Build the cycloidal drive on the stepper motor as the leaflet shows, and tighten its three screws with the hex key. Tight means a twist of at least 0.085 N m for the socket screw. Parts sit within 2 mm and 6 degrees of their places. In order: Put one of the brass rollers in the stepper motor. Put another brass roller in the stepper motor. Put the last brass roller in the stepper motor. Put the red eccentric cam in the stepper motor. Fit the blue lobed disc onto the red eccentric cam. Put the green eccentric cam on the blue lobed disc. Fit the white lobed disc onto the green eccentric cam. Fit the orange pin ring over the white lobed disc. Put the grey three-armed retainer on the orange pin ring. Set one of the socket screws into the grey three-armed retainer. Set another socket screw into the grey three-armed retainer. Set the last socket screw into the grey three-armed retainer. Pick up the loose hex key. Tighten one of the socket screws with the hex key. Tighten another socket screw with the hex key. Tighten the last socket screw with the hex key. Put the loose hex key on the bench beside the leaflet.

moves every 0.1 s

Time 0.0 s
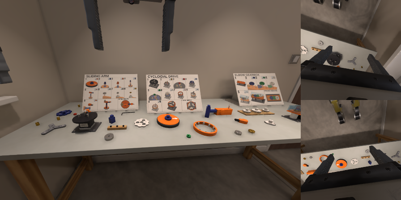C519 R487493298500600500401500485110e541473265 L390510308500600500401500485110e393487243 E491519

hold
R500499500 L500499500
R500495500e500495500 L500495500e500495500
R500490500e500489500 L500490500e500490500
R500486500e501484500 L500485500e499485500
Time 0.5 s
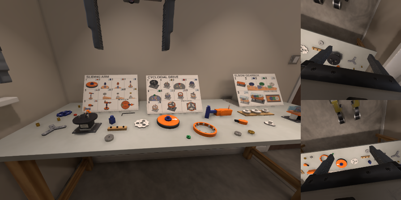C519 R487493298500600500401500485110e541472265 L390510308500600500401500485110e393486243 E491519

R500482500e500481500 L500482500e500481500
R500477500e499480500 L500478500e501479501
R500473500e494478495 L500473500e503478502
R500475500e494477494 L500475500e503478502
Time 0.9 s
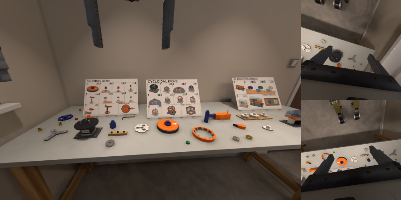C519 R487491298500600500401500486110e540472264 L390508308500600500401500485110e394486244 E491519

R500478500e498479497 L500479500e501479500
R500480500e500479500 L500480500e500480500
R500480500e500479499 L500479500e500480500
R500481500e501480502 L500481500e499480500
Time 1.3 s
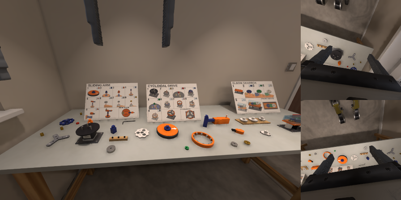C519 R487491298500600500401500486110e539472263 L390508308500600500401500485110e394486244 E491519

R500480500e500480501 L500480500e500480500
R500480500e501480501 L500480500e500480500
R500479499e499479499 L500479500e500479500
R500480500e501480502 L500481500e500479499
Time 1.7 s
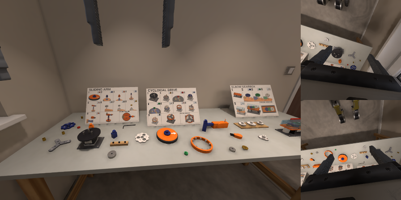C519 R487491298500600500401500485110e539472263 L390508308500600500401500485110e394486244 E491519

R500480500e500480501 L500480500e500479500
R500481501e501480502 L500480500e499480500
R500480500e501480502 L500480500e499480500
R500480500e501480501 L500480500e500479500
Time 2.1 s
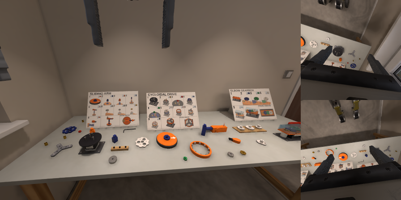C519 R487491298500600500401500486110e540473264 L390508308500600500401500485110e394486244 E491519

R500479500e498479496 L500479500e501479500
R500479500e498479497 L500479500e500480500
R500479500e500479499 L500479500e500480500
R500480500e502480503 L500480500e499480500
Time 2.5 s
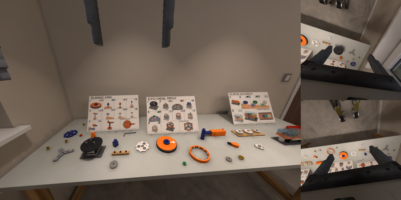C519 R487491298500600500401500485110e539472264 L390508308500600500401500485110e394486244 E491519

R500480500e501480501 L500480500e500479500
R500480500e500480501 L500481500e500480500
R500482500e503481505 L500482500e499480499
R500486500e506481505 L500485500e497481498
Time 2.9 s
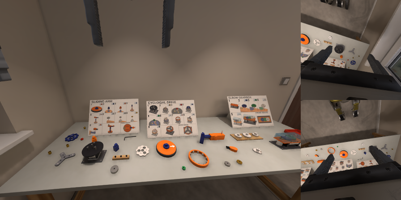C519 R487492298500600500401500486110e540473265 L390509308500600500401500485110e394486244 E491519

R500490500e504485501 L500490500e497486498
R500494500e501492499 L500495500e499493499
hold
hold
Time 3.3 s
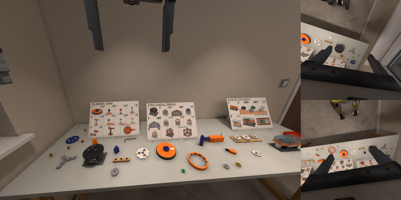C519 R487493298500600500401500485110e541473265 L390510308500600500401500485110e393487243 E491519

L500499500
hold
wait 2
L498500499500499500500
L496502498501498499500
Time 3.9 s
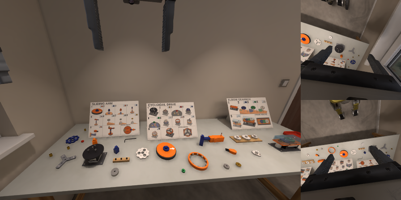C519 R487493298500600500401500485110e541473265 L390510308500600500401500485110e393487243 E491519

L494503496501497499500
L492504494501496498500
L490506492501495497500e493502488
L488508491502494497500e492502485
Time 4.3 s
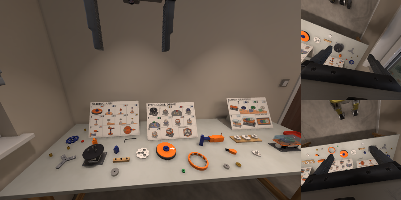C519 R487493298500600500401500485110e541473265 L386512305503600502402503479110e390488239 E491519

L487510489502492496500e489504483
L486514487502491495500e486507481
L486517487502491494500e485509479
L487520486502491493500e485511478
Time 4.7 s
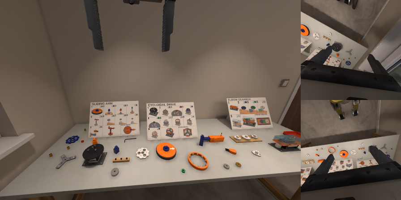C519 R487493298500600500401500485110e541473265 L380518300510599506406511467110e384491231 E491519

L490523486502490491500e485514477
L492528485502489489500e483518476
L496531486501489487500e483521476
L502535487501490486500e483524477
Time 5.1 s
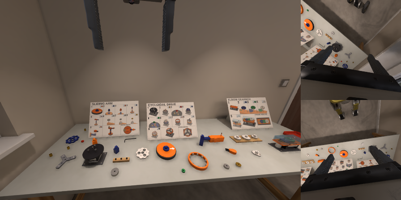C519 R487493298500600500401500485110e541473265 L377530294524596511416527453110e377498220 E491519

L509538489500491484500e484528478
L517539491500492482500e484532480
L524540495500493481500e485535483
L528541502502494483500e486539487
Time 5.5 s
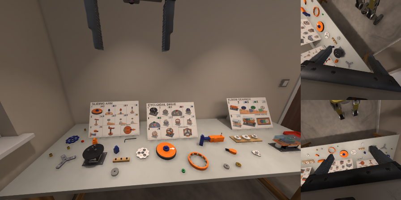C519 R487493298500600500401500485110e541473265 L384547290547587516432547443110e370512212 E491519

L527541513508497488500e487543492
L519540527517500497500e489545499
L508536540525502507500e492543502
L499526548530503515500e495537505
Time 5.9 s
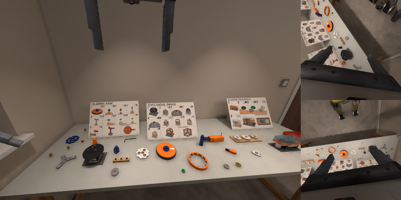C519 R487493298500600500401500485110e541473265 L392565301552578535436563456110e365531210 E491519

L495514550533503519500e497534506
L495503550536504520500e499534506
L498492550538505521500
L503481547540505522500
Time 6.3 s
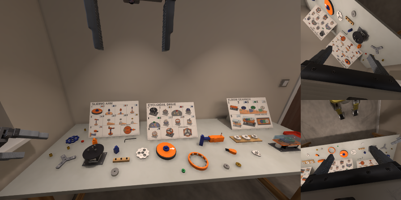C519 R487493298500600500401500485110e541473265 L392568320538565566420559488110e364547213 E491519

L508470542541505523500
L513461534542504523500e506533510
L517455528542502521500e508534513
L520455524540501517500e510532519
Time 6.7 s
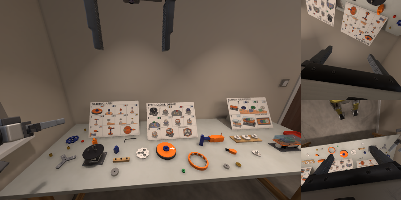C519 R487493298500600500401500485110e541473265 L398552338528519594405521524110e367561218 E491519

L525458523536502513500e510526526
L532465522530504509500e510519531
L540469519526506508500e510511535
L549471515524509509500
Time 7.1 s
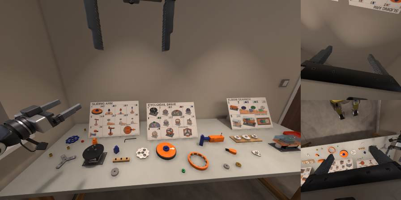C519 R487493298500600500401500485110e541473265 L413536347534479592406493533110e371570232 E491519

L558472509523511510500
L566473503523513512500
L573476496523516514500e512491539
L578481488523518516500e514487539
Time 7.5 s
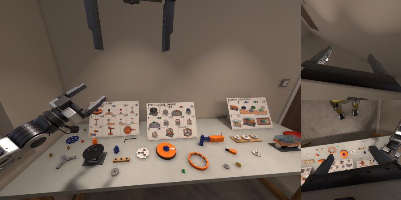C519 R487493298500600500401500485110e541473265 L442524348557457570418464544110e377569249 E491519

L580489480522519519500e514483537
L579497474521520521500
L576506470520521522500
L571516467520521524500
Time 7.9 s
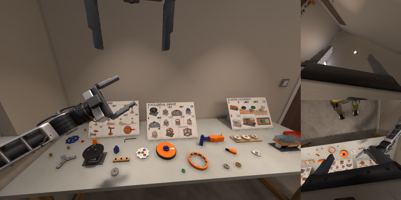C519 R487493298500600500401500485110e541473265 L477521336586461533449428547110e384559265 E491519

L563526465519520527500
L552534466517519528500e516467523
L541541469516519529500e517468520
L530547473515518531500
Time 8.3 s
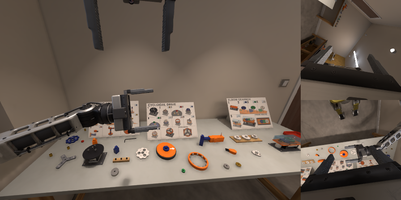C519 R487493298500600500401500485110e541473265 L501536321600496497497405532110e392546275 E491519

L518550478515516531500
L506551483514515531500
L495549490512513532500
L486546496511510532500
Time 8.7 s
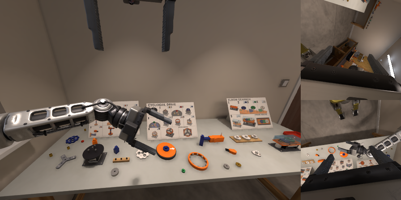C519 R487493298500600500401500485110e541473265 L505558313588544479546411507110e399532280 E491519

L478541502511508531500
L471535506510507530500
L467528510510506528500e516470500
L464521512509504527500e515471498
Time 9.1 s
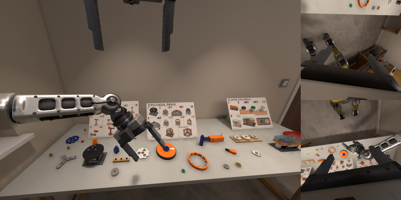C519 R487493298500600500401500485110e541473265 L495572315561577481576436490110e406519281 E491519

L463515514508503525500e514475497
L464510514507502523500
L466505514507501521500
L468501513507500518500
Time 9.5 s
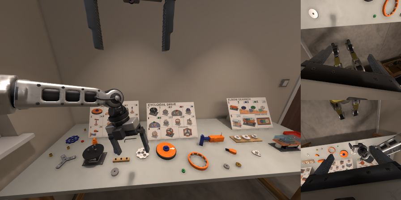C519 R487493298500600500401500485110e541473265 L477578322525596491594473480110e411509279 E491519

L471499511506499516500
L475498510504499514500
L480497508503499511500
L486497506503500508500
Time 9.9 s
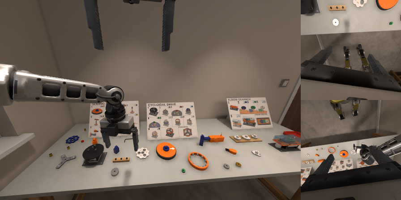C519 R487493298500600500401500485110e541473265 L466577326505600498598495480110e414504278 E491519

L490497504502500505500
L495498502
hold
hold
hold
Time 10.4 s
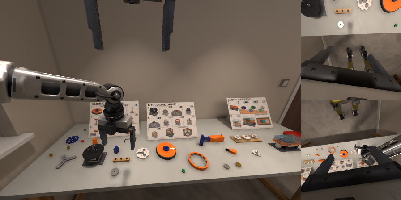C519 R487493298500600500401500485110e541473265 L463577327500600500598500480110e414503278 E491519

B500500506
B500500517
B500500532
L498500500 B500500545
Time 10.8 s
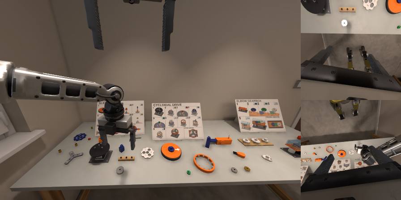C519 R487493298500600500401500485110e542473264 L463577327500600500598500480110e415503279 E491519

R498500500 B500500556
B500500564
B500500570
L500500500500499501500 B500500573
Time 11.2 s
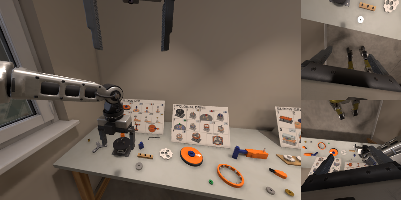C519 R487493298500600500401500485110e542473264 L463577327500600500598500480110e416503280 E491519

B500500572
L500500500500500500500 B500500567
B500500561
B500500552
